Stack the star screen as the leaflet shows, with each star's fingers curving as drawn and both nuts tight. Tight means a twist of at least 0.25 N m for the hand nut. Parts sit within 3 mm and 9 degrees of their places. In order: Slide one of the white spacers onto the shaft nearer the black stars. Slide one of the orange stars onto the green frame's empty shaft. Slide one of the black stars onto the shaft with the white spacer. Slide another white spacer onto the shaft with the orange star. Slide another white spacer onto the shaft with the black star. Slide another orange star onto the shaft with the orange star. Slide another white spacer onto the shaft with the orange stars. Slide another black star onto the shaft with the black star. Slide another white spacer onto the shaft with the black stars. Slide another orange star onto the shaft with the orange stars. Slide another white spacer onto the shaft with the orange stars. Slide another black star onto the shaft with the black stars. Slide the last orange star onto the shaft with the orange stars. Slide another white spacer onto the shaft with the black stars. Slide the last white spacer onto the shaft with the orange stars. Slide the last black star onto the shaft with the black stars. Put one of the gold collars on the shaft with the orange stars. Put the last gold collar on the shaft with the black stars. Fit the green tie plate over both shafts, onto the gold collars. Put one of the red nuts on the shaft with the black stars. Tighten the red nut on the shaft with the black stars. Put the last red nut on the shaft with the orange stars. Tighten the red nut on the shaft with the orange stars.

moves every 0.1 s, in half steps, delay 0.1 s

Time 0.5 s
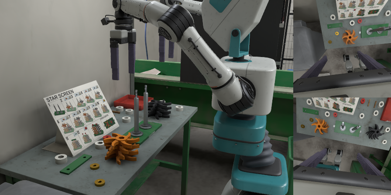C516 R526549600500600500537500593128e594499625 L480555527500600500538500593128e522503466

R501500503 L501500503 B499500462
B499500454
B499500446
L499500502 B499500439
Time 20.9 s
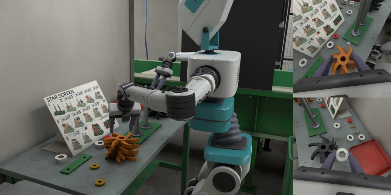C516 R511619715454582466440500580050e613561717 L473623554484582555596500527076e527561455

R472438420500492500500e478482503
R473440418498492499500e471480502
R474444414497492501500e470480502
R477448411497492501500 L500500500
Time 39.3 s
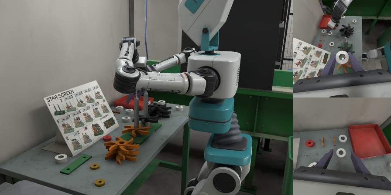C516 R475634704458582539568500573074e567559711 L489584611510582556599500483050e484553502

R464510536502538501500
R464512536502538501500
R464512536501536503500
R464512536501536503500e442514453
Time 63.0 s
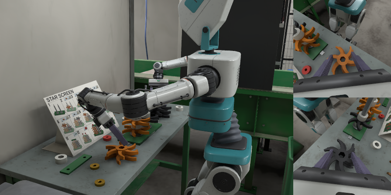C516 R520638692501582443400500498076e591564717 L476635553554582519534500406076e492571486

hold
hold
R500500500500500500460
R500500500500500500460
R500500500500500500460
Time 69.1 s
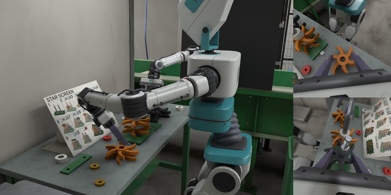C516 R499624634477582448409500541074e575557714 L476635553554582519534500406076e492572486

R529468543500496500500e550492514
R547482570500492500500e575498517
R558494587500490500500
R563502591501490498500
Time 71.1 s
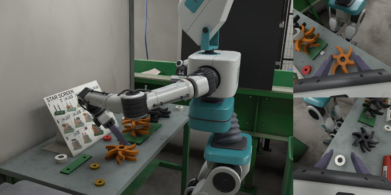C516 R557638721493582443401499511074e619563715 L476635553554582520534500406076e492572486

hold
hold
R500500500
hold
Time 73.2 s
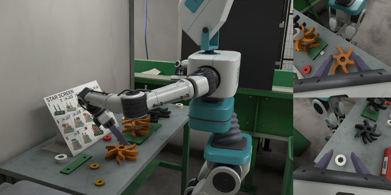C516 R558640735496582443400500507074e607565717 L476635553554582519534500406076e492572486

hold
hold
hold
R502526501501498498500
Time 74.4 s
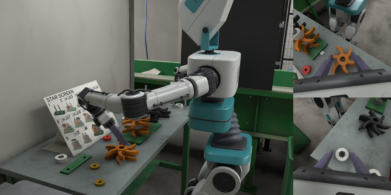C516 R558652738498582443400500504074e598571717 L476635553554582519534500406076e492572486

hold
R500500500500500500460
R500500500500500500460
R500500500500500500460
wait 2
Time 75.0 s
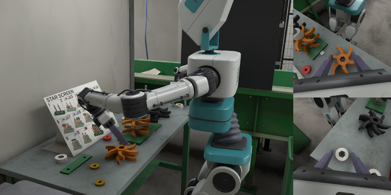C516 R558653738498582443400500504066e598571717 L476635553554582519534500406076e492572486

R500500500500500500460
R498496499500500500490
R496472494500500500490
R492442486500500500490
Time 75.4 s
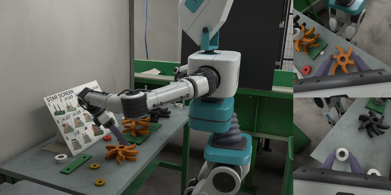C516 R558652738498582443400501504050e598571717 L476635553554582519534500406076e492572486

R485422471500502500500
R478416456
R469418444497502501500
R465422438497504501500
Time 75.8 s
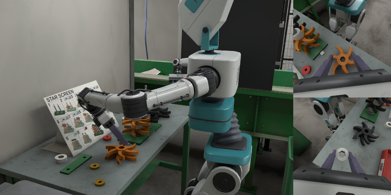C516 R554635730497583444400500505050e608565717 L476635553554582519534500406076e492572486

R463426433
R460430430498502499500
R458436427498502499500
R457440425497502501500
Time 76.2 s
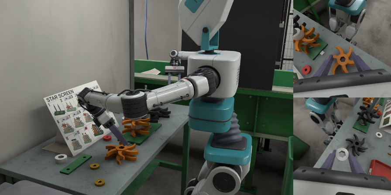C516 R545618715496583444400500507050e613562717 L476635553554582519534500406076e492572486

R456442422497502501500e493486502 Le501500498
R454444422497504501500
R455446420
R455450420498502499500
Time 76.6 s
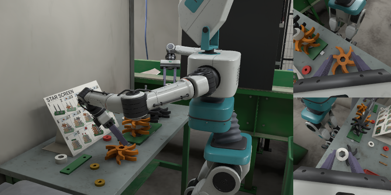C516 R536606698494582444400500510050e612560717 L476635553554582519534500406076e492572486

R454454417498502499500
R452456416
R452458416499502502500e457482501
R452460416499504502500e451478499
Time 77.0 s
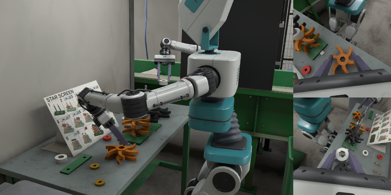C516 R525596679494582444401500511050e604557718 L476635553554582519534500406076e492572486

R450464414e446478497
R451468412498502499500e438478495
R451472412498504499500e440474491
R449476411499504502500e433478486
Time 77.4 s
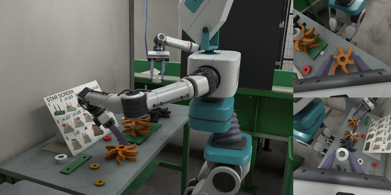C516 R514588660493582444401501513050e591552717 L476635553554582519534500406076e492572486

R447480411e430478481
R449486411499502502500
R455492424497504501500
R464498440
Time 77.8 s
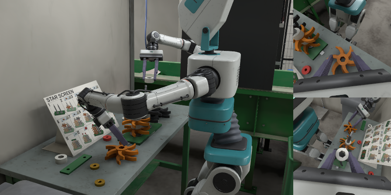C516 R503584640492582444401500515050e575547713 L476635553554582519534500406076e492572486

R480500467
hold
hold
hold
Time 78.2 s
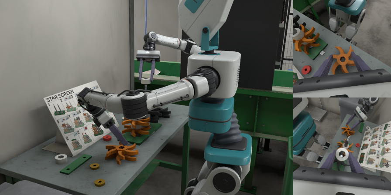C516 R500584634491582443401500516050e569546710 L476635553554582519534500406076e492572486

R500522500 L498520499
R500544500 L498536499
R499554502e506516506 L498536499
R499554502 L500528500
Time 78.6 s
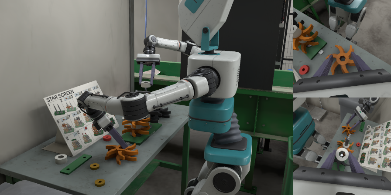C516 R500590634491582443401500516050e569548710 L475640553554582519534500406076e492574487

R499542502 L500520500
R502530501 L500514500
R502526501
R500532500
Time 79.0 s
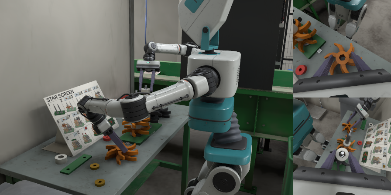C516 R500599634491582443401500516050e570551711 L475644553554582519534500406076e492575487

R500550500 L500500500
R500570500e501522503
R500578500e501526503
R500574500e499528502
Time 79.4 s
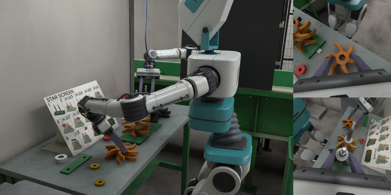C516 R500612634491582443401500516050e570555712 L475644553554582519534500406076e492575487

R500552500
R500526500
hold
hold
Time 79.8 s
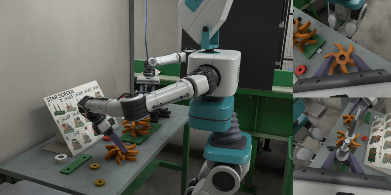C516 R500621634491582443401500516050e570560712 L475644553554582520534500406076e492574487

R500504500502500501524 L500500500500500500460
L500500500500500500460
L500500500500500500460
R500502500
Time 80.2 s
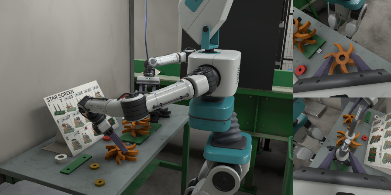C516 R500622634491582444401500516069e570560712 L475644553554582520534500406076e492575487

hold
hold
hold
L498500499500500500460
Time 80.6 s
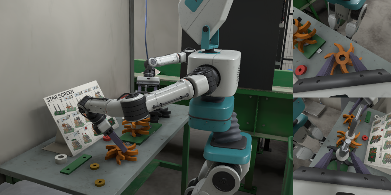C516 R500622634491582444401500516074e570560712 L475644553554582520534500406055e492575487

L498500499500500500490
L500500500500500500490
R499490508500502500500 L504484501500498500490
R500476523500504500500 L509454503500494500500
R492472546500508500500 L516424508500488500500
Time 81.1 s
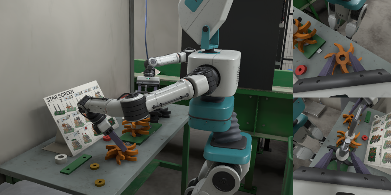C516 R500621635490582444401500517074e570560712 L476643553554582520535500406055e492574487

R473480569498512499500 L522404516500480500500
R452500578498514499500 L525398526501476498500
R436518570500516500500e481504493 L526398535501476498500e512466479
R428532559502516501500 L527400542501476498500e507462486
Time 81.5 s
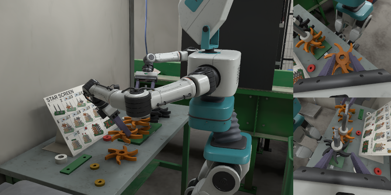C516 R494617649486582444403500525074e573560713 L480623556550582527548500412055e495568481

R426544552502516501500 L528402546501474498500
R431560543500516500500 L528404553501474498500
R436572534502516501500 L526406558501476498500
R450576526502516501500 L525412565501476498500
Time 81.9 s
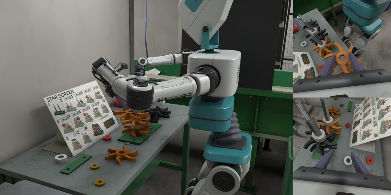C516 R478626660480582446407501536074e565564710 L486601567543582536564500423055e496561479

R467568520502514501500e483526488 L523418570503474499500
R483548513502510501500e492516493 L520426580503474499500
R492522505e497506497 L516436591501474498500
R497506501 L506456600500474500500
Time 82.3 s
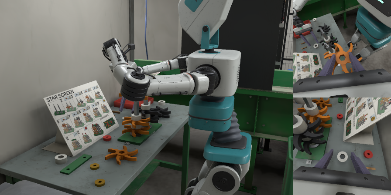C516 R470640665475582449411501545074e560570707 L491583582536582544578500437055e491554486

L496480605502474501500e473474563
L488502598503476499500e479480558
L480522578502478501500
L482526551502484501500
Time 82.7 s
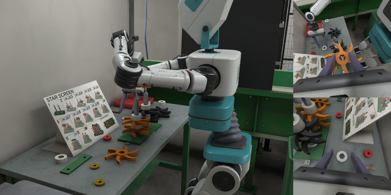C516 R470641665475582449411500545074e560570707 L491578605527582550588499453055e485547501

L491514520
hold
hold
hold
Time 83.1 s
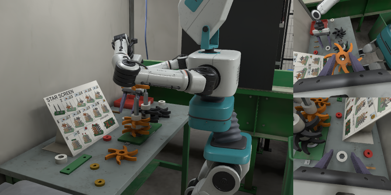C516 R470641665474582449411500545074e560570707 L489581611523582553591500459055e484548504

R497526501 L500522500
R495548502499498502500 L500544500
R495548502 L498554499
R497534501 L500552500
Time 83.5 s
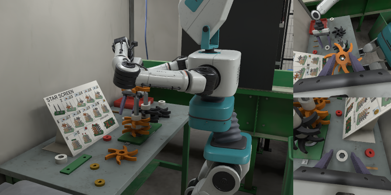C516 R469646666475582449411500545074e559573706 L489586611523582553591500459055e483550504

R500524500 L500542500
R500518500 L500530500
L500526500e501504498
L501532498
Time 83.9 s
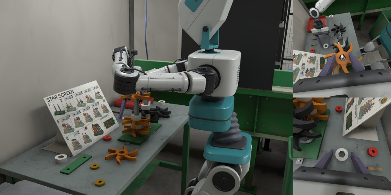C516 R469652666474582449410500544074e558576704 L489596611524582553591500459055e483555503

L501550498
L500570500
L498578499
L501572498
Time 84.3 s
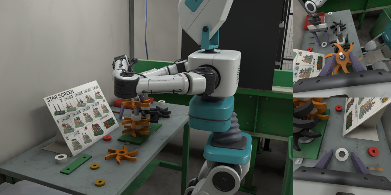C516 R469653666474582449410500545074e558576704 L489607611524582553591500459055e483560502

L501550498e501512496
Re496490501 L498526499e502502501
R502500501 L498508499e500500500
Le500500500
